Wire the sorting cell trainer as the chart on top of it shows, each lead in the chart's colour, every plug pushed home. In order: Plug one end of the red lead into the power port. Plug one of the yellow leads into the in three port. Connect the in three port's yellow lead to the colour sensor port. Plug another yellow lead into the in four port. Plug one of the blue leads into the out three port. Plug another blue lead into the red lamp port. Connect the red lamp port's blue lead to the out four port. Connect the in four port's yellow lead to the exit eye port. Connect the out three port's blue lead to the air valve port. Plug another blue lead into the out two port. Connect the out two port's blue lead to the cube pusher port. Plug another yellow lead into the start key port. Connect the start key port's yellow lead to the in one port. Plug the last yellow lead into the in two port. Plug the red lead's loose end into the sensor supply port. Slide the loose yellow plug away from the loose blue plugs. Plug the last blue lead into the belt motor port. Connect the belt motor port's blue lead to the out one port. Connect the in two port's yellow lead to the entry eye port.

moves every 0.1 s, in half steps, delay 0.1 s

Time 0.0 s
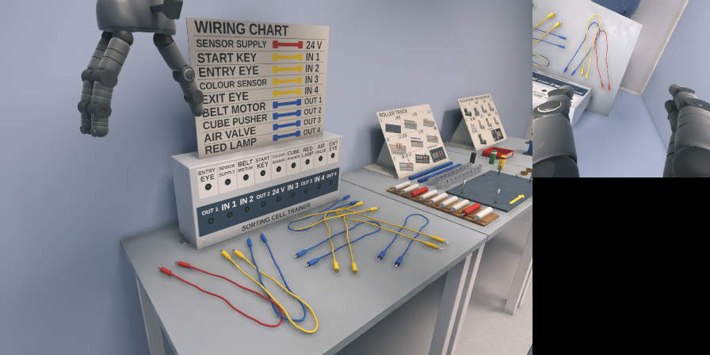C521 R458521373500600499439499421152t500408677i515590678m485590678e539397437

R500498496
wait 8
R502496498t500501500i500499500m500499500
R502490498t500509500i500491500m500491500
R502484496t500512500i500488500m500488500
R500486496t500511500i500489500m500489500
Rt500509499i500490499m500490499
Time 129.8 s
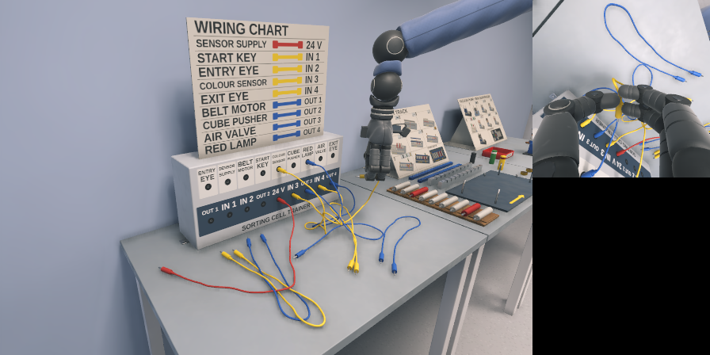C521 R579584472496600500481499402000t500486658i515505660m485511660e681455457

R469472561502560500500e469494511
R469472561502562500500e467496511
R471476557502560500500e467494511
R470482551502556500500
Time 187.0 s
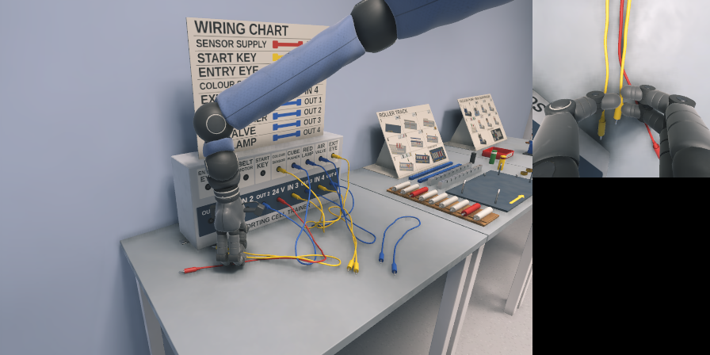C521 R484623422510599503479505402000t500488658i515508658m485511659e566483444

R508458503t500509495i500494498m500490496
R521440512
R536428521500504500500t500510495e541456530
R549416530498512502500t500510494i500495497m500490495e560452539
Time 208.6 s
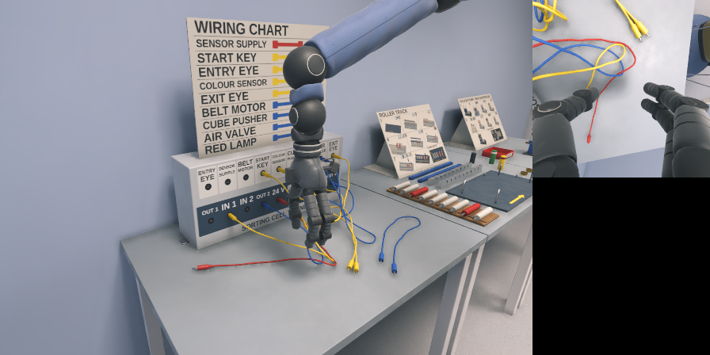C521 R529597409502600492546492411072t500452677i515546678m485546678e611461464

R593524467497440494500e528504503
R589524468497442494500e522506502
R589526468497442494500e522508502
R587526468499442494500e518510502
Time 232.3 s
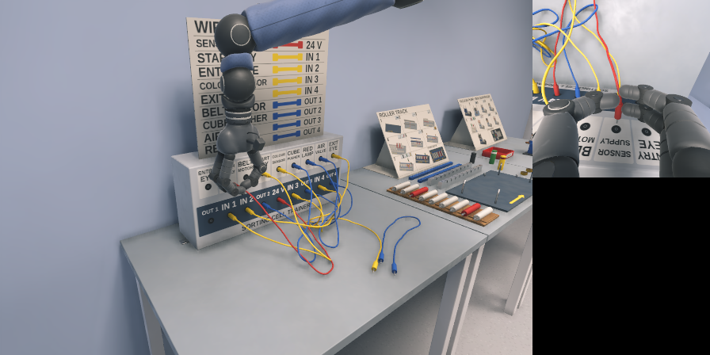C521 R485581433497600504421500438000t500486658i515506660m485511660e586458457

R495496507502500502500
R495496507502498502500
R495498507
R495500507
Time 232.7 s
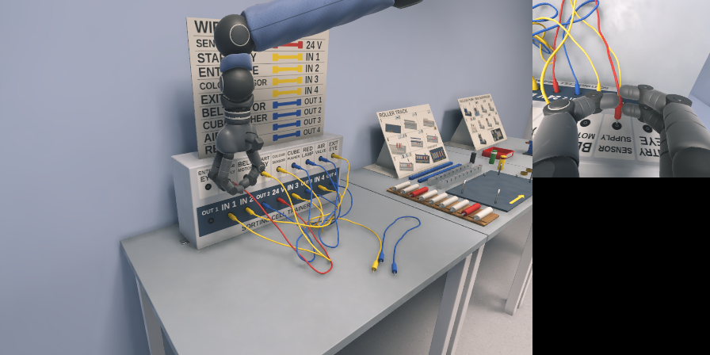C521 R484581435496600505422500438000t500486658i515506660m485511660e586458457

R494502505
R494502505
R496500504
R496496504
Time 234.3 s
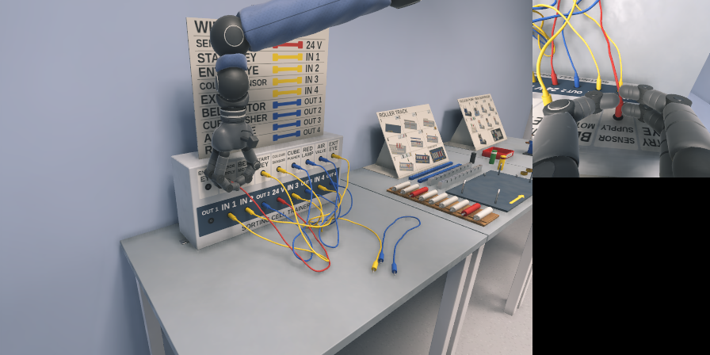C521 R481580440497600505422500438000t500486658i515506660m485511660e584459456

R491496509t500504498i500497499
R493496507t500505497m500496498
Rt500506497i500496498
Ri500495497m500495498
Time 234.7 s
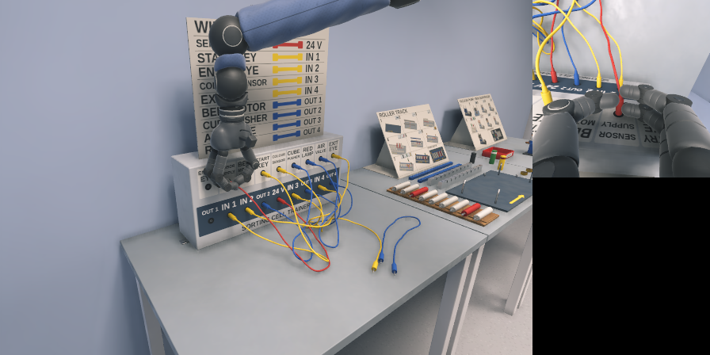C521 R480580441496600505422500438001t500485659i515506660m485511660e583459456

Rt500507497
R498494500t500507496
R496494502t500508496i500494497m500494497
Ri500493496
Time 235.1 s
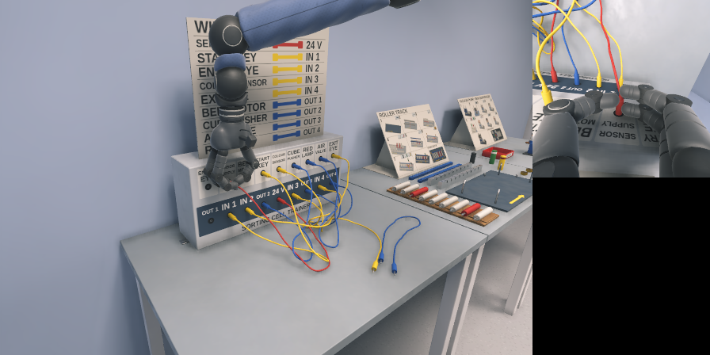C521 R480580441496600505422500438001t500486659i515506660m485511660e583458456

R494494505t500509495m500493496
Ri500493496
Rt500510494i500492496m500492496
hold
Rt500511494
R500498498i500491495m500491495
Rt500512493
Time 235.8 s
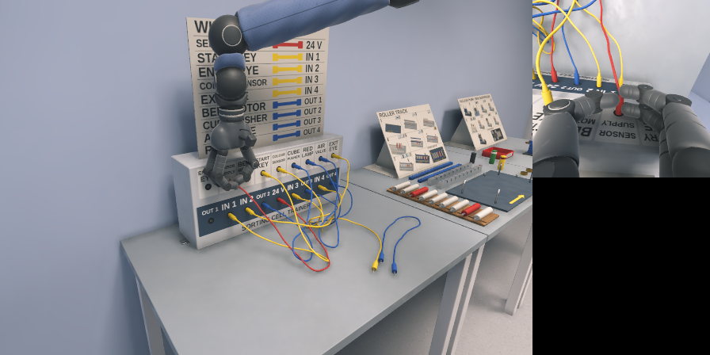C521 R480580441497600505422500438000t500486659i515506660m485511660e584459456

hold
Rt500513492i500490494m500489494
R502496496
hold
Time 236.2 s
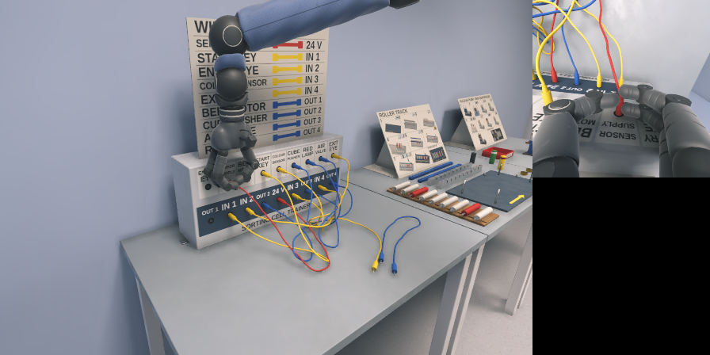C521 R480580441496600505422500438000t500486659i515505660m485511660e584459456

Rt500514491i500489494m500488494
hold
Rt500515490i500489493m500487493
R498496498t500513492i500492494m500490494
R496494502t500506495i500501497m500497497
R494494503t500498499i500510500m500504499
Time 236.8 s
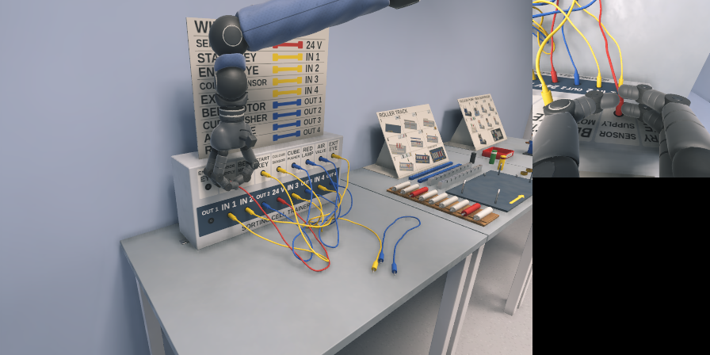C521 R480580441497600505422500438000t500486659i515505660m485511660e584459456

Rt500495500i500512500m500506500
Rt500494500i500511500m500507500
Ri500507500m500504500
Rt500499500i500502500
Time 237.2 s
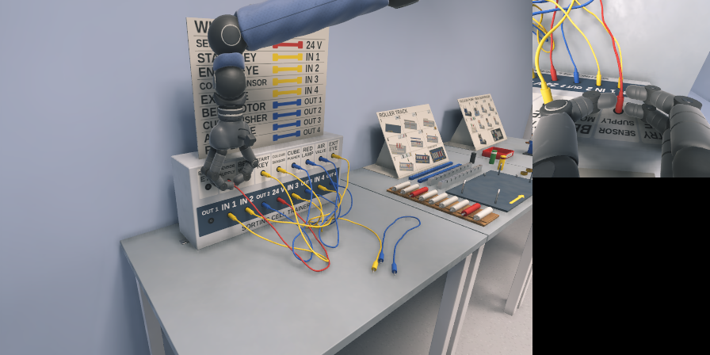C521 R479580442496600505422500438014t500481659i515518660m485518660e583458456

hold
hold
R502496496
R504494496
R502492496
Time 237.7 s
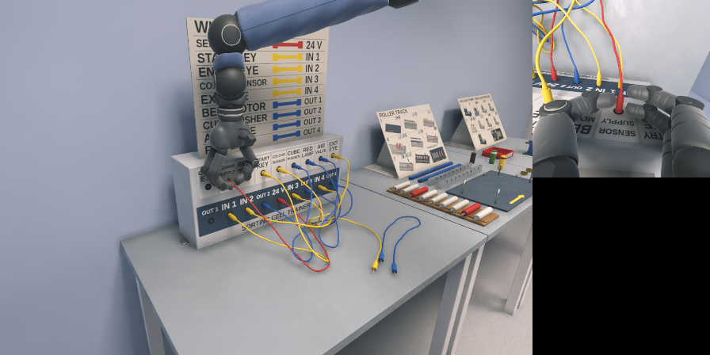C521 R480580441496600505422500438014t500481659i515518660m485518660e583458456

R505484493500498500500
R513476491500494500500
R531470485500484500500
R552470479500472500500t500499500
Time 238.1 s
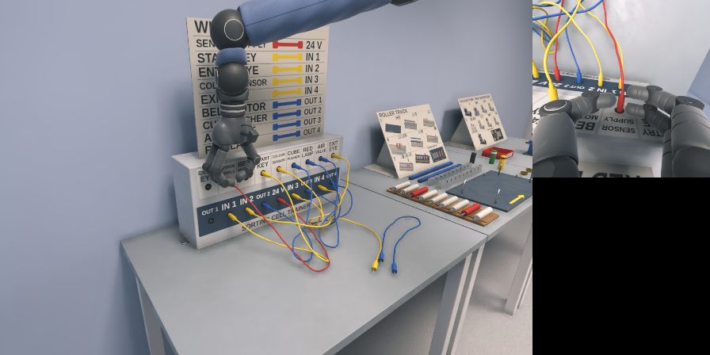C521 R483576440496600505425500434014t500481659i515518660m485518660e587456458

R576480471500458498500t500491500i500509500m500509500
R595496465498448496500e574490521
R603514461498442496500e576494519
R605528460498438496500e578502517
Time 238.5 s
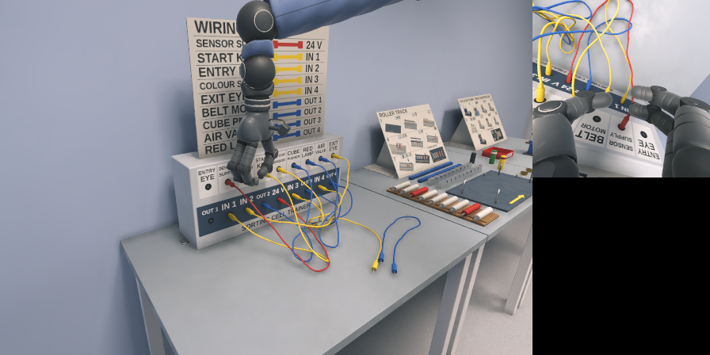C521 R501575434496600503453501412030t500473659i515525660m485525660e602453462

R603538461498438496500
R603548461498440496500
R599546461500440498500
R601548461500440498500e567518506
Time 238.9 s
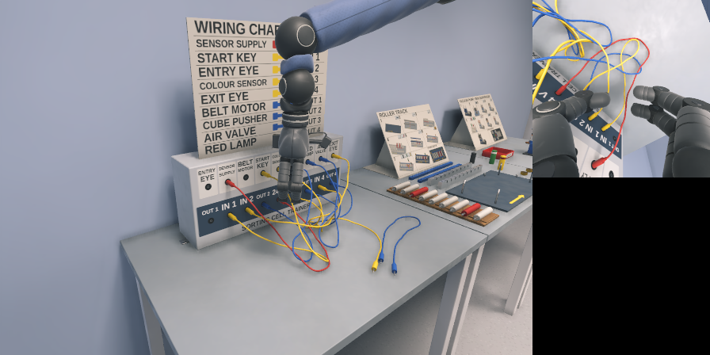C521 R522584426496600501496501400032t500472659i515527660m485526660e617456465

R603550461500440496500e563516504
R601550461500440496500e565518504
R601552461500438498500e564522500
R601550461500438498500
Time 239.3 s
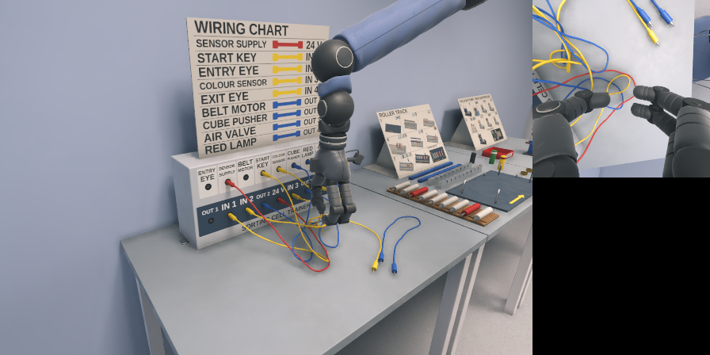C521 R544596419498600500539501408032t500472659i515527660m485526660e629460465

R599548463500440498500
R593552463500444498500
R576550469500452498500
R556544477500464498500e526518496
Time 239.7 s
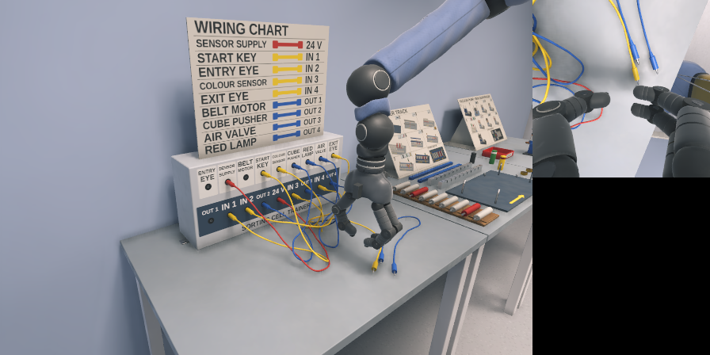C521 R563607412499600500573501431032t500472659i515527660m485526660e641465465

R533532485502476498500
R515522491502486500500
R506510495
R504504498
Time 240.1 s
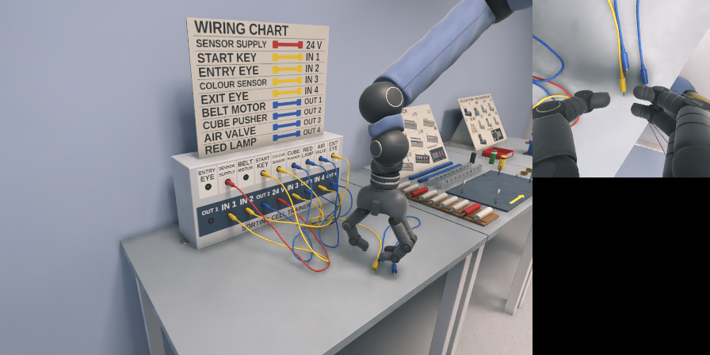C521 R568612410500600501581501441032t500472659i515527660m485526660e641468464

hold
hold
hold
R500502498498500498500t500507500i500495500m500495500
R500508498495498494500
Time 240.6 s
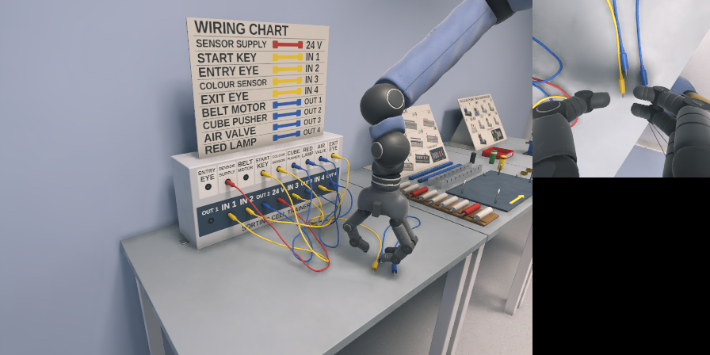C521 R568613410500600501580501441032t500472659i515527660m485526660e641468464

R502516498493498493500
R502520498493498491500i500495500m500495500
R504524498493498491500t500498499i500499500m500499500
R502524498495498492500t500500498i500498499m500498499
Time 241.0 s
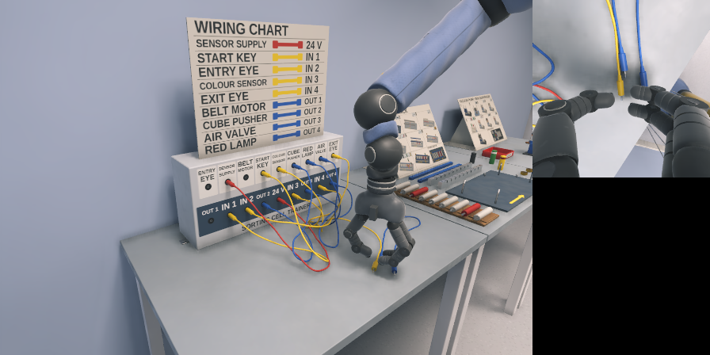C521 R568617410505600496581493442019t500479659i515521660m485521660e637470464

R502522498497498494500t500499500i500499500m500500501
R500520498t500502500i500498500m500498500
R500516498t500502501
R502512498t500502500i500499500
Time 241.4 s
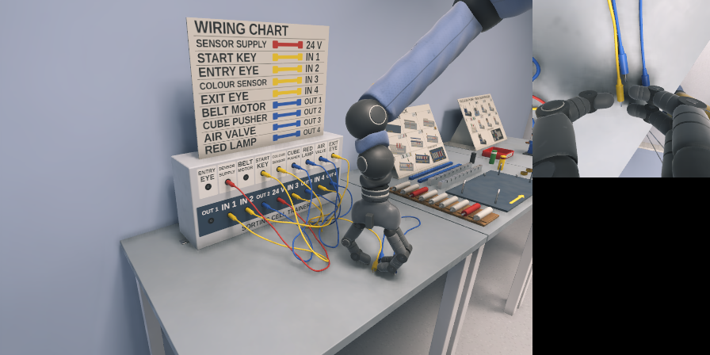C521 R568622410509599494581489443018t500479658i515519660m485519660e634473464

R502506498t500502500i500497500m500497500
R500502498t500504500i500496500m500495500
Ri500496501
Rt500503501i500496501m500495501
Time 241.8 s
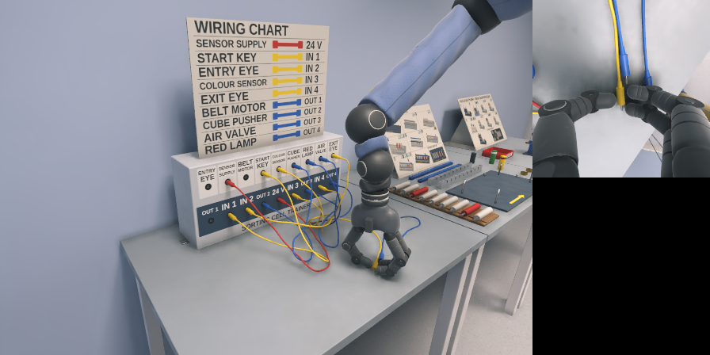C521 R568623410509599494581489443011t500482658i515516660m485516660e634473464

Rt500503500i500496500m500495500
Rt500503500i500495500m500495500
R502502498t500504500i500495500m500498500
Rt500499500i500501500
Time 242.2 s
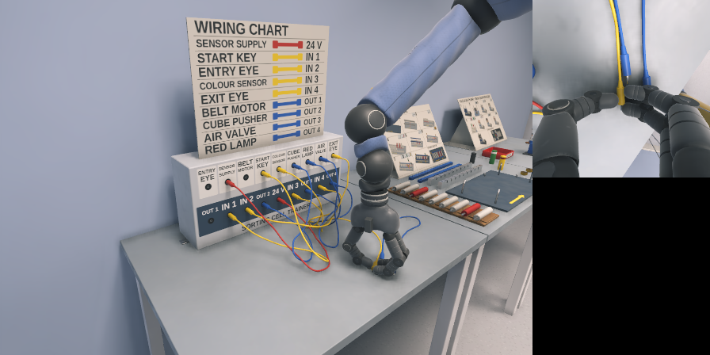C521 R568623410509599494581489443005t500485658i515512660m485511661e634473464

Rt500501499i500499499m500498498
Rt500502498m500497498
Ri500498499
hold
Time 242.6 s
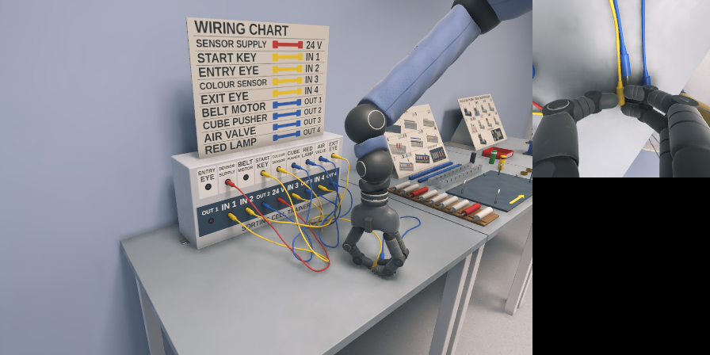C521 R568623410509599494581489443004t500485658i515512659m485511660e633473464

hold
R500498496
R500496496500500502500
R493490495
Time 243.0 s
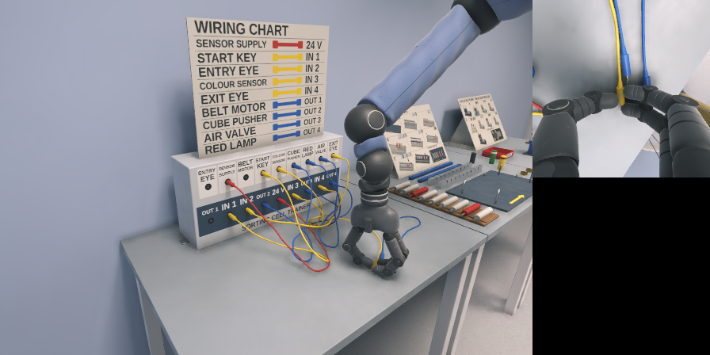C521 R568623410509599494581489443004t500485658i515512659m485511660e634473464

R485486493500500504500
R468484485502500504500e480494502
R458486476505500506500e464500499
R449492467505502506500e458508498
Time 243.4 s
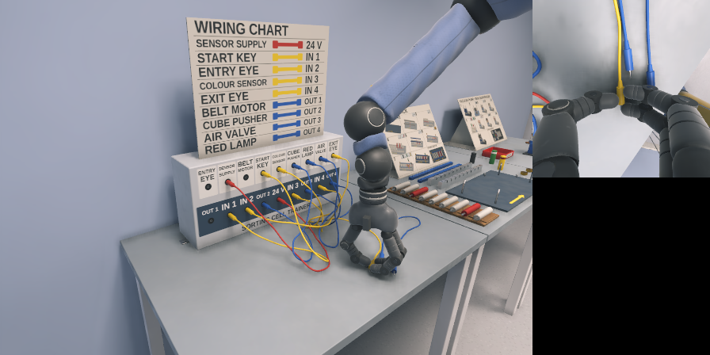C521 R564621408507600495582491443004t500485658i515512659m485511660e629473464

R450496460505504508500e455514494
R452500456507506507500
R460504453507508505500
R468506459504508504500
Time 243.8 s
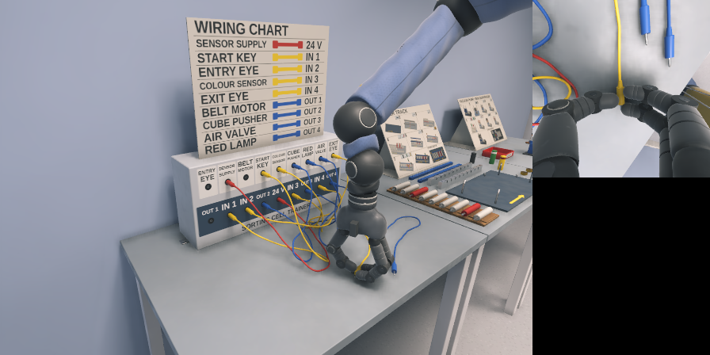C521 R553621400502600498580497440004t500485658i515512659m485511660e618476462

R475508466502506504500
R484506479500504504500
R491504487
hold
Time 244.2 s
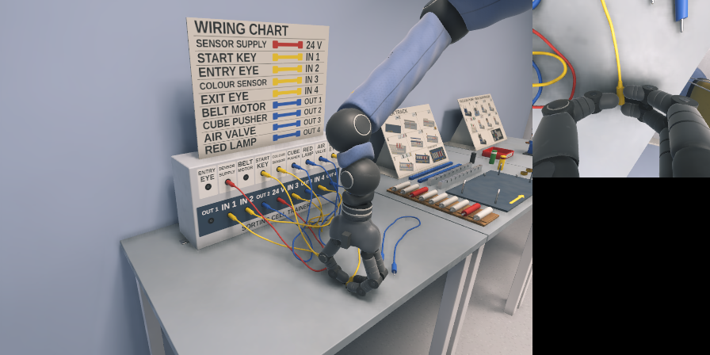C521 R549623395500600500577500436004t500485658i515512659m485511660e614480461

hold
hold
Rt500501500i500499500m500499500
Rt500500499i500499500m500499500
Rt500498500i500502500m500502500
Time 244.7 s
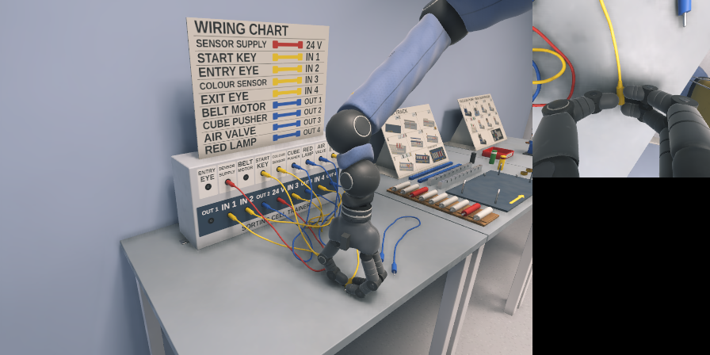C521 R548623394500600499577500437004t500485658i515512660m485511660e614480461

Rt500497500i500503500m500503500
Rt500496500i500504500m500504500
Rt500498500m500504500
Ri500503500m500504500
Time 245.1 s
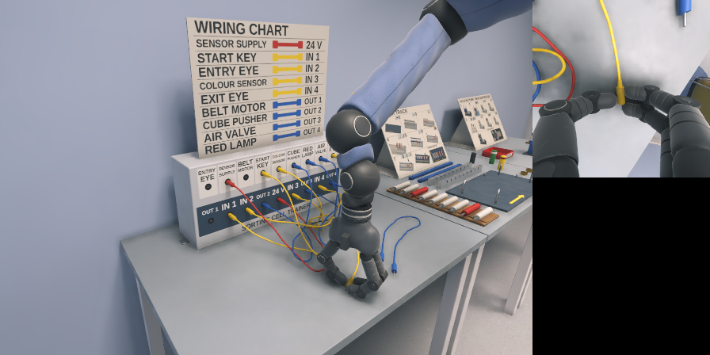C521 R548623394500600499577500437011t500481658i515515660m485514660e614480461

hold
Rt500500501
hold
R500496498
R500494498
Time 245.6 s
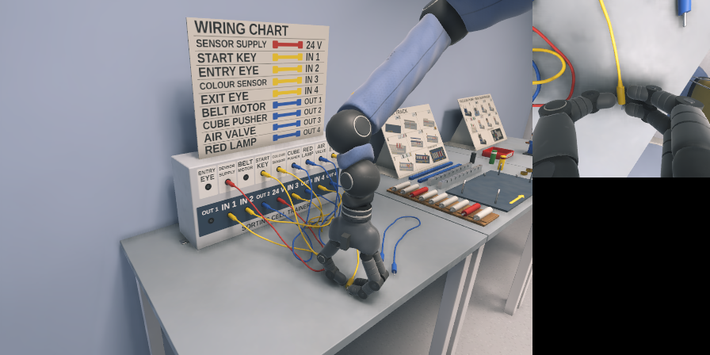C521 R548623394500600499577500437014t500481659i515517660m485517660e614480461

R502488498
R504478500
R511462507500496498500t500492500i500508501m500508500
R520446516500492498500t500491500i500509500m500509500e533458513
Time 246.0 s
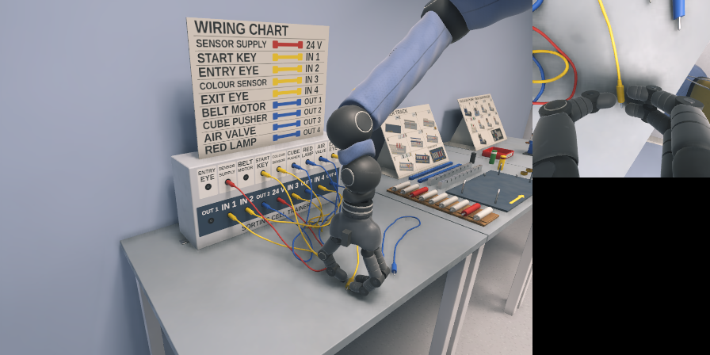C521 R550619395500600499578500437016t500480659i515518660m485518660e616477462

R533440529500488500500i500508500e558450515
R548442544500484500500e581450513
R561454557500480500500e601456509
R570470566500480500500m500501500
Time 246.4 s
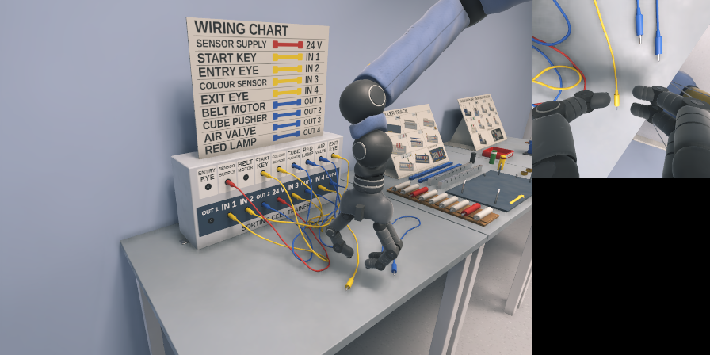C521 R559608405500600499585500447031t500472659i515526660m485526660e631466465

R574490568500480498500
R572504566500480498500
R559516555502484500500e581492491
R546520540502488500500
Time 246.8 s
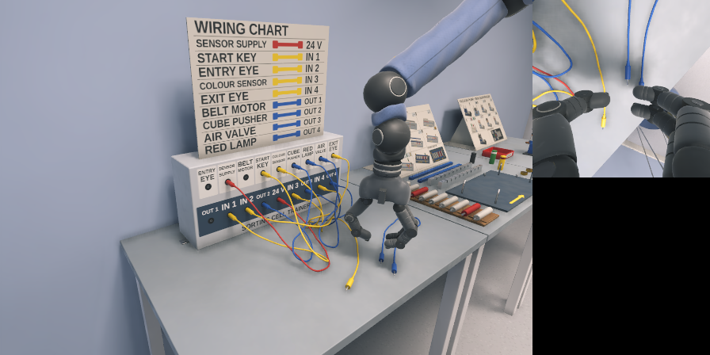C521 R573609419500600499591500459032t500472659i515526660m485527660e652463464

R526518524500492500500
R513516511
R504510502502498500500
hold
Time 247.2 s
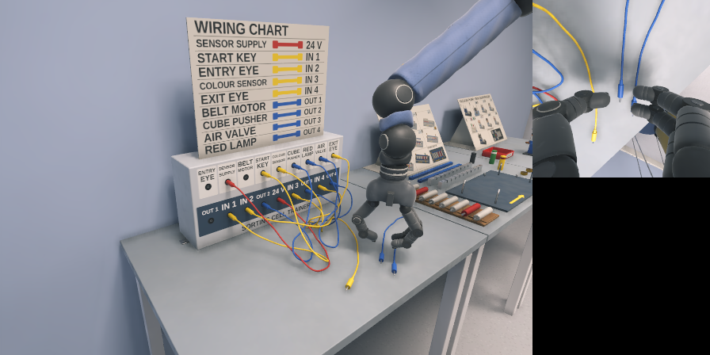C521 R577612422500600499593500462032t500472659i515526660m485527660e656464463

R500498498
R500498498500500500500
hold
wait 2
R502504502500500496500t500506500i500495500m500495500
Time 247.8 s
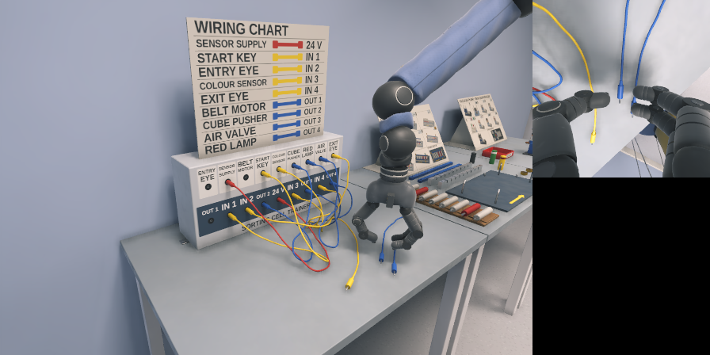C521 R577613422500600500593500463032t500472659i515526660m485527660e656464463

R503512506497500494500
R503522510497502490500i500495500m500495500
R505528514495502488500t500503500i500495500m500495500
R505528510497500490500t500502500i500496500m500495500
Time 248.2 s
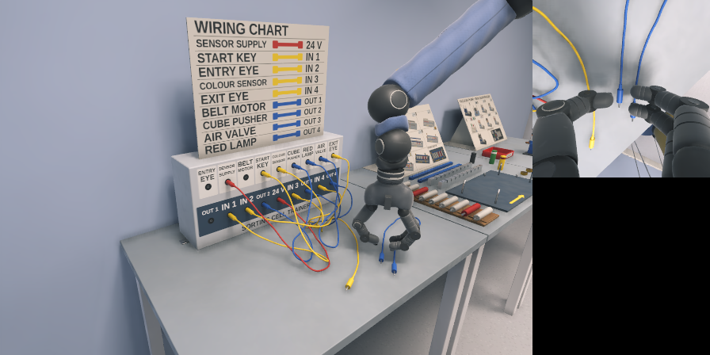C521 R578616424505600498592494462022t500478659i515521660m485522660e651466464

R505526506497500492500t500502500
R502520500t500499500i500499500m500499500
R500516498t500501499i500498499m500498499
R500512498t500502500i500499500m500499500e494504501
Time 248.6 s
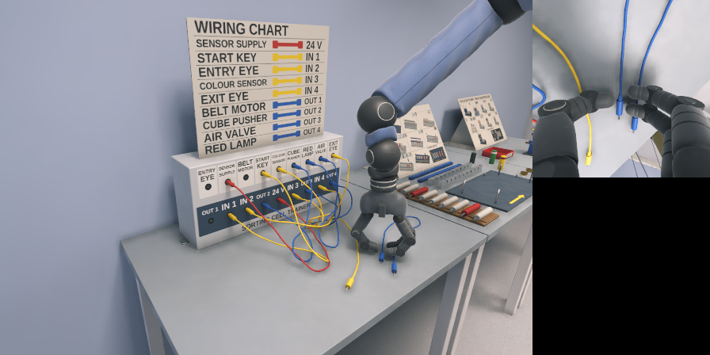C521 R578622425510599496592489462017t500479659i515518660m485518660e647469464

R500508498t500502499m500498499
Rt500504499i500497499m500497499
Rt500500501i500500501m500501500
Rt500502501i500497500m500497500
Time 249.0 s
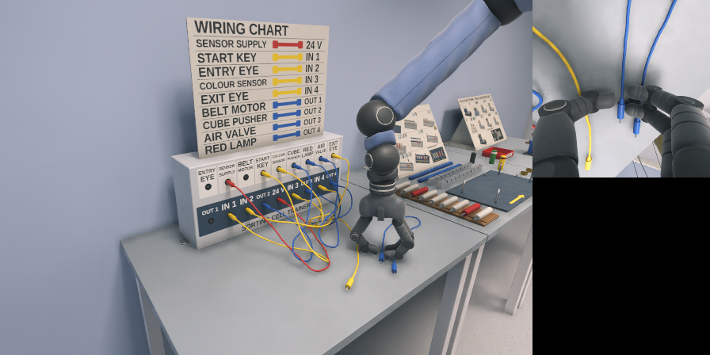C521 R578624426510599496592489462011t500482657i515516659m485516659e646469464

Rt500503502i500496501m500496501
Ri500495500
Rt500503501i500495500m500495500
Rt500503501i500495500m500499500
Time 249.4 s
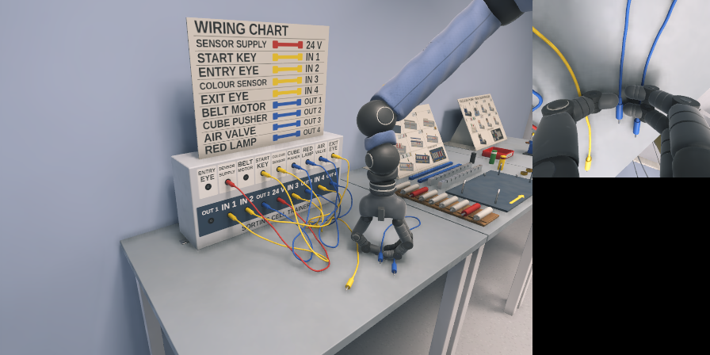C521 R578624426510599496592490462005t500485658i515512660m485513660e646468464

Rt500498501i500495500
Rt500500499i500499499m500498499
Rt500502499i500498498m500496498
hold
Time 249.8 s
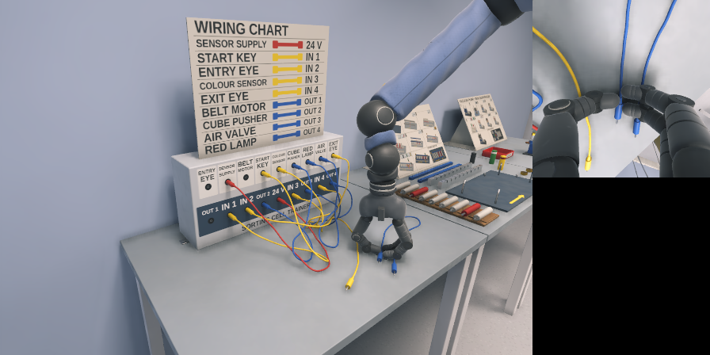C521 R578624426510599496592490462002t500486657i515509660m485512660e646469464

Rm500496499
hold
hold
hold
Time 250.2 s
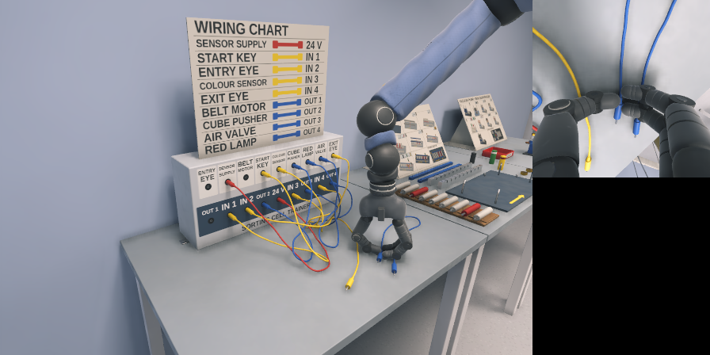C521 R578624426510599496592489462001t500487657i515509659m485511660e646469464

Rt500503499i500498499m500496498
hold
hold
R502496498t500502500i500499500m500497499
